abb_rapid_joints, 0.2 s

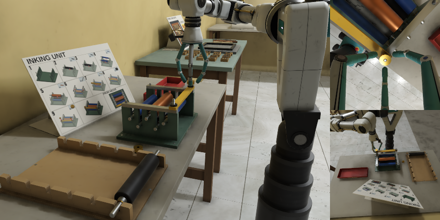R joints 98 66 -82 129 -83 98 -33, 360 -215 157, 0 0 -100, 12 -99 0, 43, tips 0 -28 199, 24 14 200, -24 13 200. Torso joints 281. Camera 179 836 457, 24 -90 -37, -97 -26 0
MoveAbsJ [97.9,66.0,-81.9,129.3,-82.8,97.5,-32.9], vmax, fine, tool0;
g_MoveTo 42.5;
Set_thumb [0.0,-27.6,199.4];
Set_index [24.2,13.7,199.6];
Set_middle [-24.0,13.5,199.8];
Set_torso [280.7];

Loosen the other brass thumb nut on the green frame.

MoveAbsJ [100.8,66.3,-84.4,129.3,-81.9,96.7,-0.1], vmax, fine, tool0;
g_MoveTo 42.7;
Set_thumb [0.0,-27.5,199.4];
Set_index [23.6,13.9,199.5];
Set_middle [-24.1,13.6,199.8];
Set_torso [278.1];
